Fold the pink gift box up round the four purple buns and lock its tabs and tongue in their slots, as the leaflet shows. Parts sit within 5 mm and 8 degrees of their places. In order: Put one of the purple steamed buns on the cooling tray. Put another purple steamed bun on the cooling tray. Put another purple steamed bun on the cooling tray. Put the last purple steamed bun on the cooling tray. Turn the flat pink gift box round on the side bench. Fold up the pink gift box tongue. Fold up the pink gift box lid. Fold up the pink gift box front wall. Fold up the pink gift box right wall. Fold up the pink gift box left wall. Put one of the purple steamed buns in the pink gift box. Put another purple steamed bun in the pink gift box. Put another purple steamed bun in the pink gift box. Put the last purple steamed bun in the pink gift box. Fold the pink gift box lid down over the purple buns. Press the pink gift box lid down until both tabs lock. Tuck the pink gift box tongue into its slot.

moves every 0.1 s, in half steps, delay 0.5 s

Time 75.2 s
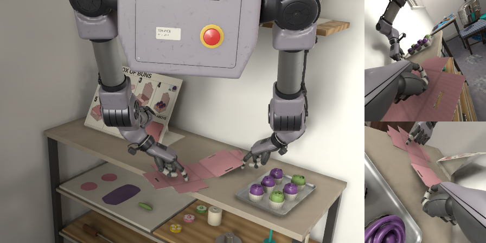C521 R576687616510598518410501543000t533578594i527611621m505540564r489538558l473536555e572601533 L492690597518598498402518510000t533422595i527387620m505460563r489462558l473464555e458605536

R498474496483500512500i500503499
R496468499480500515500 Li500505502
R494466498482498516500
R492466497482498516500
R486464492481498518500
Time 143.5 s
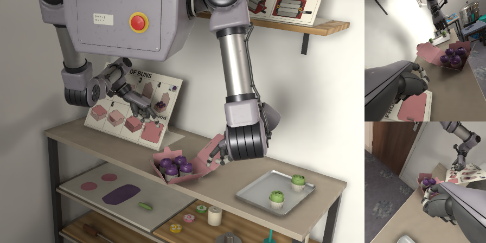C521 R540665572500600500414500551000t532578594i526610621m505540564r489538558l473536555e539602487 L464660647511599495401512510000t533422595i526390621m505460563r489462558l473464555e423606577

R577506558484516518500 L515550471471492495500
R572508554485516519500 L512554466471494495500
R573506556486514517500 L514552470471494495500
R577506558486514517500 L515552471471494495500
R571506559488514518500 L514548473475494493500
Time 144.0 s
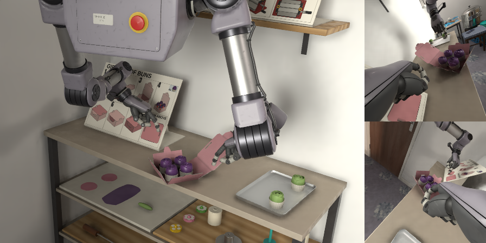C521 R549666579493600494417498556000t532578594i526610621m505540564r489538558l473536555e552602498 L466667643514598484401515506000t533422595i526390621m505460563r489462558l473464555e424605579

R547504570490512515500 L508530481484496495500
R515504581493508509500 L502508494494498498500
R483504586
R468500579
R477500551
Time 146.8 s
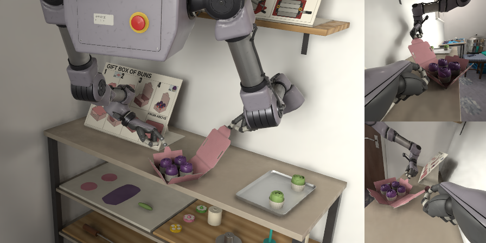C521 R554653614466592481430489571000t532578594i526610621m505540564r489538558l473536555e555603534 L474678626522586455402521493000t533422595i526390621m505460563r489462558l473464555e427604580

R434490468502500504500
R431496468503500505500
R431502468505498504500
R435510469505498504500
R435516472506500505500
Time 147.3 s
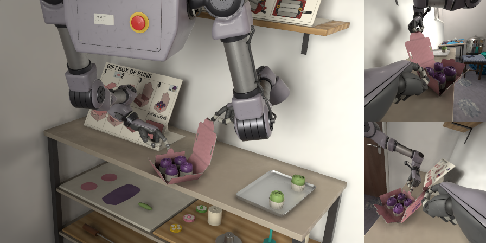C521 R539645608464592483431486571000t532578594i526610621m505540564r489538558l473536555e548607525 L476677621522586455402521493000t533422595i526390621m505460563r489462558l473464555e428606573

R446522475510502500500
R453530478514502496500
R459536481517504495500
R464542481517504495500
R468546482518504494500 L500504500
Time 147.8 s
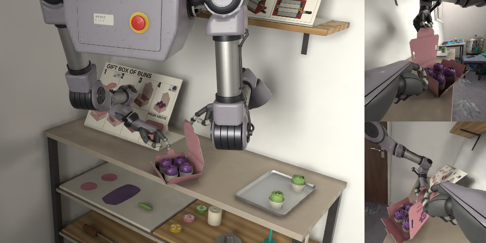C521 R519645599461591487431481570000t532578594i526610621m505540564r489538558l473536555e527610514 L477676620522586455402521493000t533422595i526390621m505460563r489462558l473464555e428607573

R473548486518504496500 L499510502
R477552487517504498500 L498514503
R479548488517504498500 L498512503
R486530492 L499506504
hold
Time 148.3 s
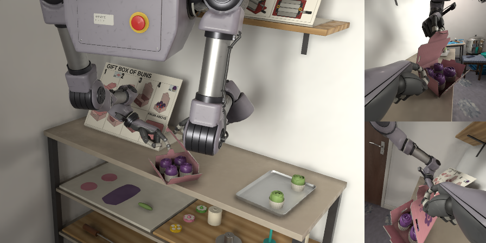C521 R507655594464593501433473569000t532578594i526610621m505540564r489538558l473536555e511608505 L477677620522586454402521493000t533422595i526390621m505460563r489462558l473464555e428607573

L502500501
R500500500i500499501
hold
hold
hold
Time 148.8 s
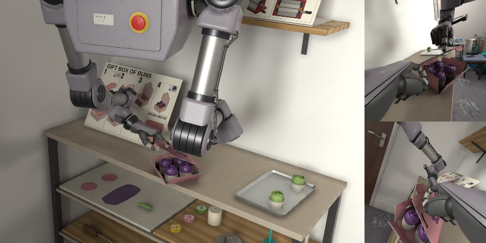C521 R502665591465593514434466567000t532578594i527611621m505540564r489538558l473536555e508606500 L476679621522586454402521493000t533422595i526390621m505460563r489462558l473464555e428606575

R500504500502502501500
R500508500503502500500
R500510497503502500500 Li500500501
R498508499 L501500498
R501506498i500500499
R500502500 L501500498i500501500
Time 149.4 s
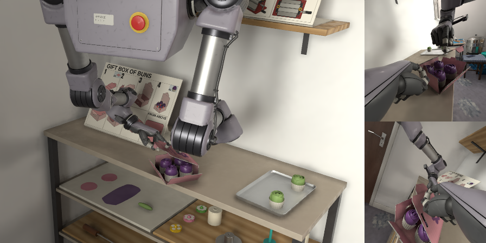C521 R502665592465593514434466567000t532578594i526610622m505540564r489538558l473536555e508606500 L476679621522586455402521492000t533422595i526390621m505460563r489462558l473464555e428606575

R498504499503502500500 Li500501500
R496508499
R497510498503500500500i500499500 Li500499499
R497510500503500500500i500498501
R497512498503502500500i500498501
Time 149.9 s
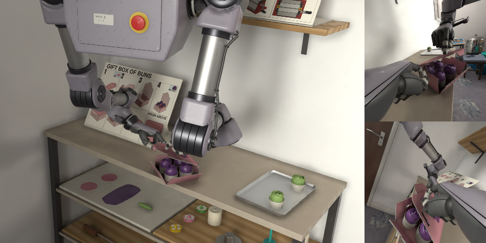C521 R502667591465592516435464568000t532578594i526610621m505540564r489538558l473536555e508606499 L476679620522586455402521492000t533422595i526390622m505460563r489462558l473464555e428606575

R496512499i500499501
R496510499503500500500
R497510498503500500500
R498510496503502500500
R497510498
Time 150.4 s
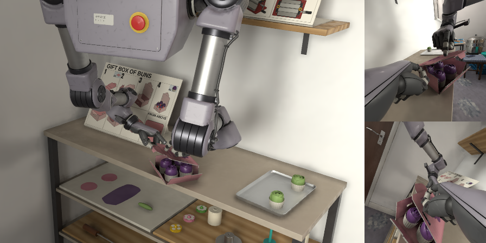C521 R501670591466592518436463567000t532578594i526610621m505540564r489538558l473536555e508606498 L476679620522586455402521492000t533422595i526390621m505460563r489462558l473464555e428606575

R497506498501500498500
hold
hold
hold
L487486507514498498500
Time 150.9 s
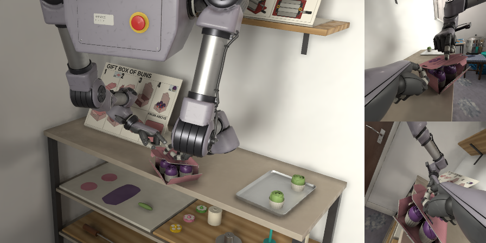C521 R500672591466592521437461567000t532578594i526610621m505540564r489538558l473536555e508605498 L476679620522586455402521493000t533422595i526390621m505460563r489462558l473464555e428606575

L474472513528498497500i500500501
L475468503532496498500
L485466490532494498500i500501500
Ri500501500 L489466479532492498500
L491470473532492498500
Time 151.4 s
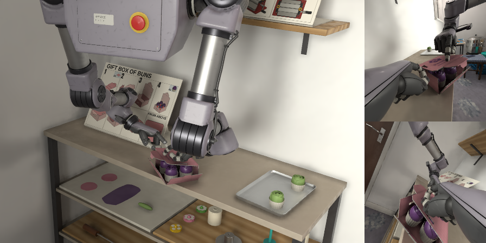C521 R500673591466592522437461567000t532578594i526610621m505540564r489538558l473536555e508605498 L476679621522587456403521493000t533422595i526390621m505460563r489462558l473464555e428606575

L497480465531492496500
L504490460526492493500
L508512468515496494500
R501496498 L508528481507498495500
R514478488501502496500 L506522492
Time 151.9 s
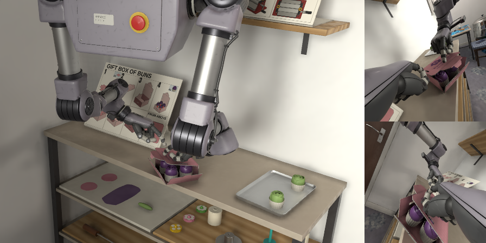C521 R500673591466592521437461567000t532578594i527611621m505540564r489538558l473536555e508605498 L471669620526596488403525495000t533422595i526390621m505460563r489462558l473464555e422610551

R530464468502504491500
R545472446501504488500i500499500
R556486435502504484500
R561494429504506482500
R560502430504506482500
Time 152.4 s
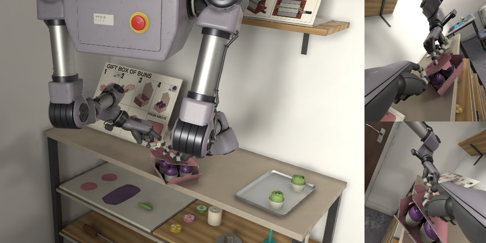C521 R501671590467592522437462567000t532578594i527611621m505540564r489538558l473536555e508605496 L473672614531595502405531494000t533422595i526390621m505460563r489462558l473464555e422609539

R551526438506506487500
R541554451507506488500 Li500500501
R523574475509504489500 L501500498
R508584493512504492500
R493570515511504496500 Li500499500
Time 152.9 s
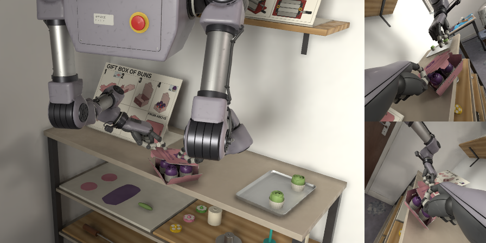C521 R515667575480595525435468569000t532578594i526610621m505540564r489538558l473536555e515599480 L473672613531595502405531494000t533422595i526390621m505460563r489462558l473464555e421609539

R486544527508502499500 L501502498
R487516526
R492490517 Li500501500
R494482513500500500500 L498500499
R495482516
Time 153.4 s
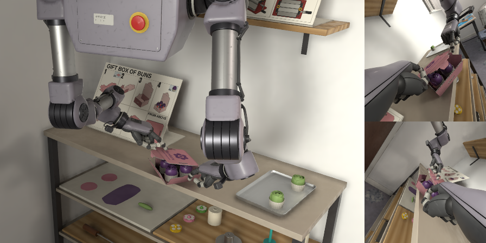C521 R522684567491594533435469570000t532578594i526610621m505540564r489538558l473536555e524596474 L473672613531595502405531494000t533422595i527389622m505460563r489462558l473464555e422609539

R492484519
R491486521 Li500501500
R491488521 L500500500
R492492519 Li500502500
R496496512 Li500503500
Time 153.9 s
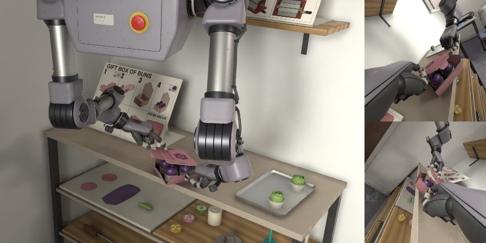C521 R520684573491593536436467569000t532578594i526610621m505540564r489538558l473536555e520599479 L473672613531595502405531494000t533422595i527388621m505460563r489462558l473464555e422609539

Ri500502499
R500500500 Li500503501
Li500501501
hold
hold
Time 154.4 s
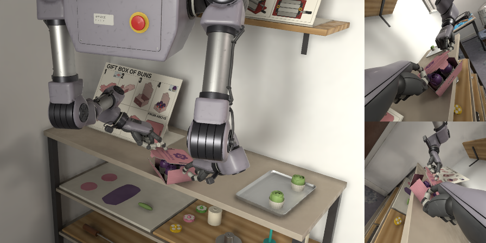C521 R518682578491593536436467569000t532578594i526609622m505540564r489538558l473536555e517601482 L473672613531595502405531494000t533422595i526390621m505460563r489462558l473464555e422609539

hold
R498500503
R495500506
R495500506
hold
L501502498i500499500
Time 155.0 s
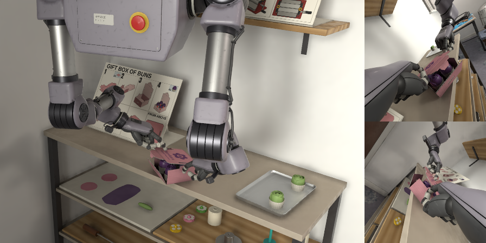C521 R518682578491593536436467569000t532578594i526610621m505540564r489538558l473536555e517601482 L473672613531595502405531494000t533422595i526391621m505460563r489462558l473464555e422609539

hold
hold
hold
L498500499i500501500
L496500499500498500500
